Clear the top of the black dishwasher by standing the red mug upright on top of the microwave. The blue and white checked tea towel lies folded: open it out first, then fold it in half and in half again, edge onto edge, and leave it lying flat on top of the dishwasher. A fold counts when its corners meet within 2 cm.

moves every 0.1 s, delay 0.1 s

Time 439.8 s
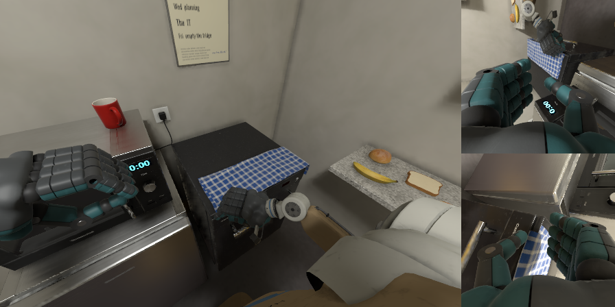C539 R495645334422557525446418517045t500463680i543533683m514533683r486533683l457533683e599614254 L438565301568551552463586465026t500527680i543476683m514476683r486476683l457476683e380598219 E469539

R492507508
R492501510
R495495507
R497490504
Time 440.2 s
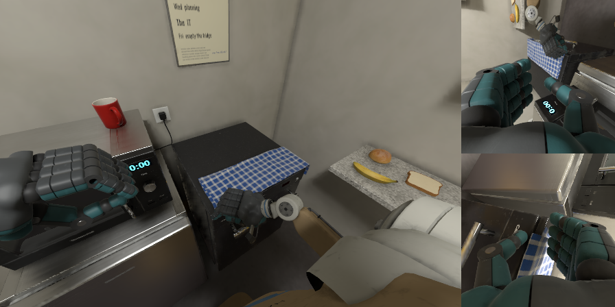C539 R492649338422557525446418517045t500463680i543533683m514533683r486533683l457533683e593618255 L438565301568551553463586465026t500527680i543476683m514476683r486476683l457476683e380598219 E469539

R499487502
R498486503
R497486503t500501500
R497487504t500503500
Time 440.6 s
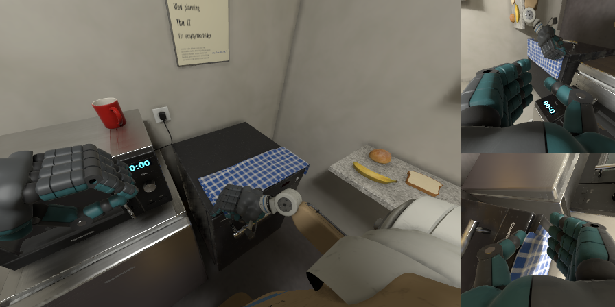C539 R491645339422557525446418518046t500461680i543533683m514533683r486533683l457533683e594617259 L438565301568551553463586465026t500527680i543476683m514476683r486476683l457476683e380598219 E469539

R497487504t500504500
R497489503t500505500
Rt500503500
Rt500504500
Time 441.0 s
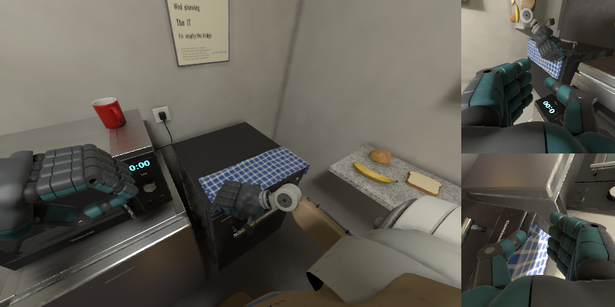C539 R490641340422557525446418518047t500461680i543533683m514533683r486533683l457533683e596617262 L438566301568551552463586465026t500527680i543476683m514476683r486476683l457476683e380598219 E469539

hold
Rt500505499
hold
Rt500506499
R500497498
R502497495t500506499
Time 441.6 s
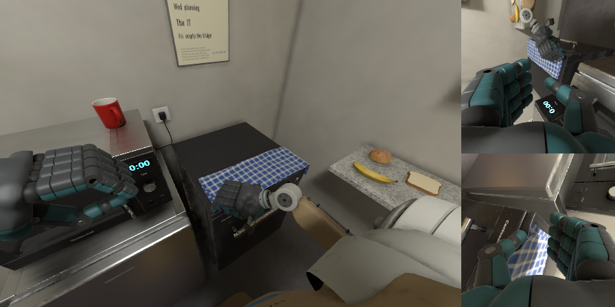C539 R490641340422557525446418518046t500461681i543533683m514533683r486533683l457533683e596617262 L438565301568551553463586465026t500527680i543476683m514476683r486476683l457476683e380598219 E469539

R504499492
R506500489t500501500
R507500487t500498500
R508501487
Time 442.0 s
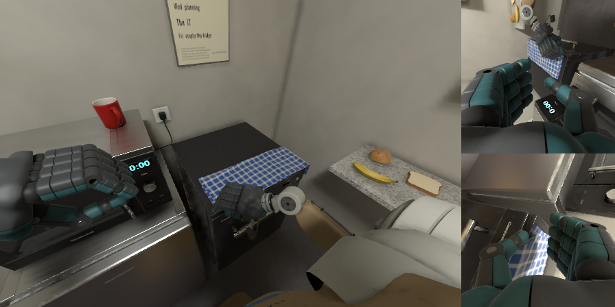C539 R492641337422557525446418517042t500466680i543533683m514533683r486533683l457533683e597616259 L438565301568551552463586465026t500527680i543476683m514476683r486476683l457476683e380598219 E469539

hold
R502499497
hold
R500499499
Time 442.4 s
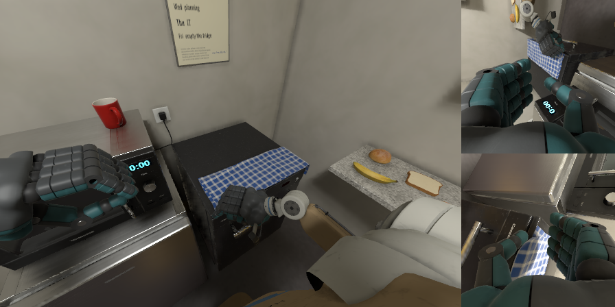C539 R494641334422557526446418517044t500464680i543533683m514533683r486533683l457533683e599614255 L438565301568551552463586465026t500527680i543476683m514476683r486476683l457476683e380598219 E469539

hold
R501499499
R504503500
R508508500
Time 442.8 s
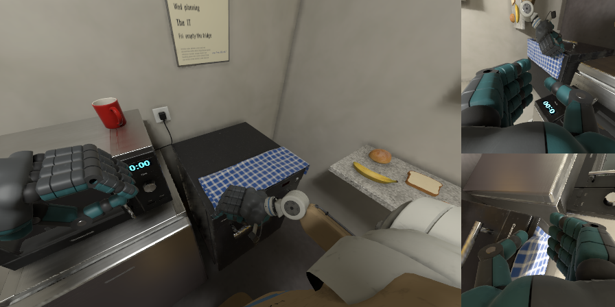C539 R494642334422557525446418517044t500464680i543533683m514533683r486533683l457533683e600614255 L438565301568551552463586465026t500527680i543476683m514476683r486476683l457476683e380598219 E469539

R511511501
R512511503
R512510505
R512509506
